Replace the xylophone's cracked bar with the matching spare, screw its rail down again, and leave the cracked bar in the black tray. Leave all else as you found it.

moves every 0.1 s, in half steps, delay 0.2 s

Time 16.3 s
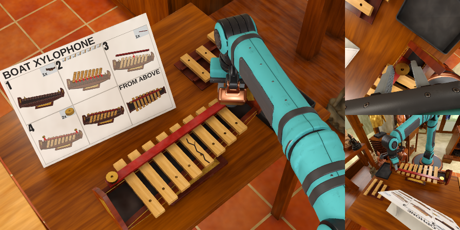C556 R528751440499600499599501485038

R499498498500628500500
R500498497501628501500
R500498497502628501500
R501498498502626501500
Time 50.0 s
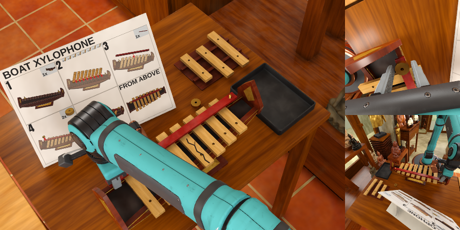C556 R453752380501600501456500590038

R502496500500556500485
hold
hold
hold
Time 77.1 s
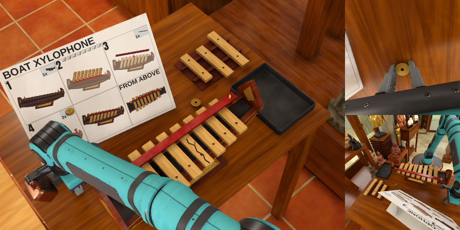C556 R423782388500600501563500422027

hold
R503496500
hold
hold
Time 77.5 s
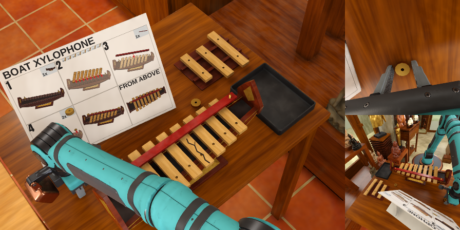C556 R423783388500600501563500422040

R501474498
R501448498
R501412498
R502388501499500502500
R500368503
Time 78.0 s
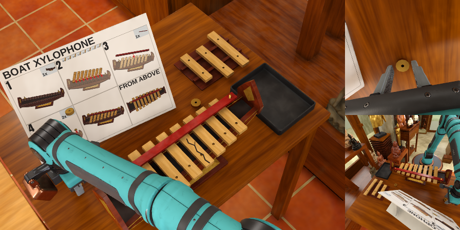C556 R423777388500600501563500422040

R502362501500500500496
R515368504
R534384509
R567414518
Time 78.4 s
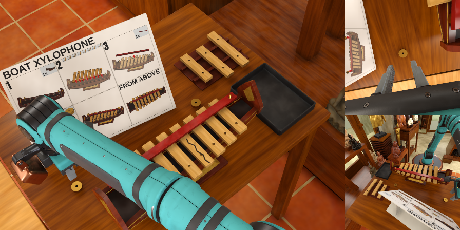C556 R423754388500600500563500422036

R596446528
R620474535
R634488541
R640496543
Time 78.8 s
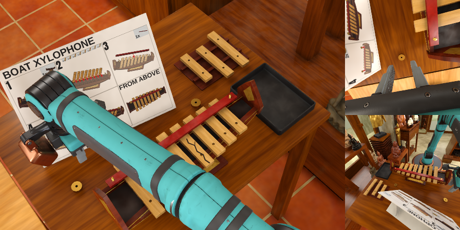C556 R435740392500600500563501422036

R640498543
R640498543
R640498543
R635498542
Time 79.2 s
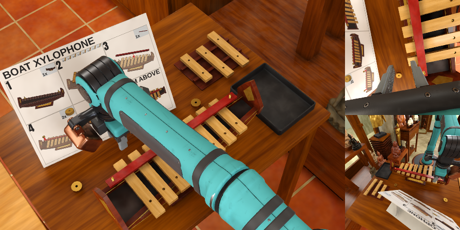C556 R460740400499600500563501422036

R625498539
R601506530
R576518520
R544530509
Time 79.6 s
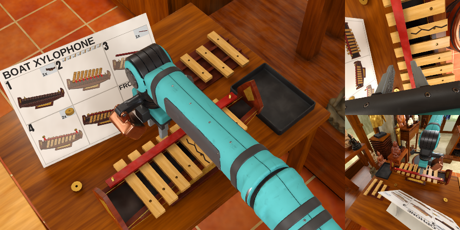C556 R484740407499600500563501422036

R519536502
R506526499
hold
R501500498
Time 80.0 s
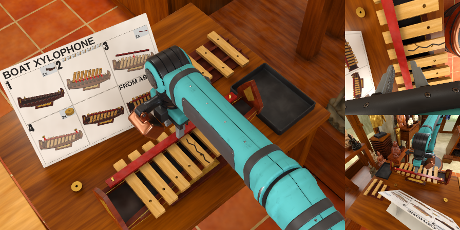C556 R491745409500600500563500422036

hold
hold
R500514497
R500532497
R498542499
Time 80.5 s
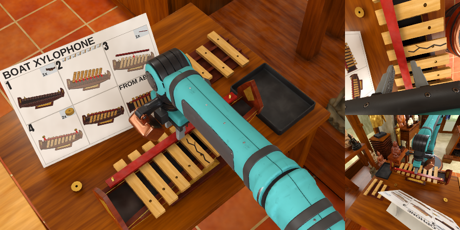C556 R491746409500600500563500422036

R498538499
R500522497
hold
hold
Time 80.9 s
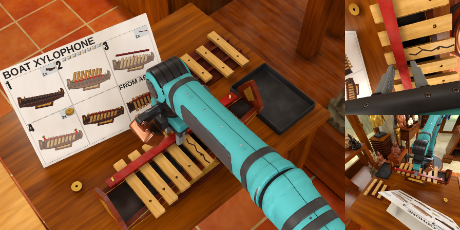C556 R491754409500600500563500422036

hold
R500498500499500502464
hold
hold
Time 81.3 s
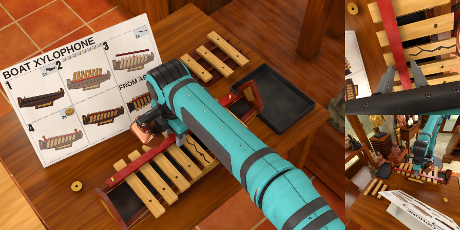C556 R491754409500600500563500422036

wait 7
R501482498
R501464498501500498500
R501448498
R498444499
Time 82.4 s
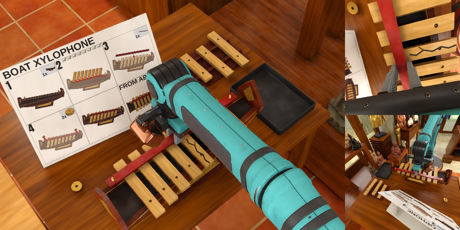C556 R491754409499600500563500422021

R483448502500502500500
R463458504500504500500
R432476512500508500500
R407490518500510500500
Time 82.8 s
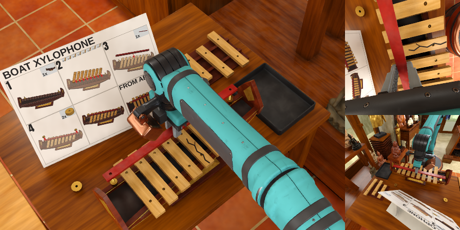C556 R490745409500600500563500422021

R384498527500512500500
R371502530502512501500
R373506531500512503500
R384514525501512503500
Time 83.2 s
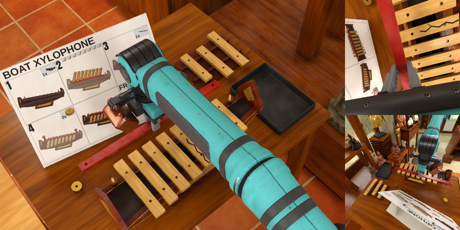C556 R475742413501600500558500418021

R413538520
R442568514502506501500
R472600509
R489620503
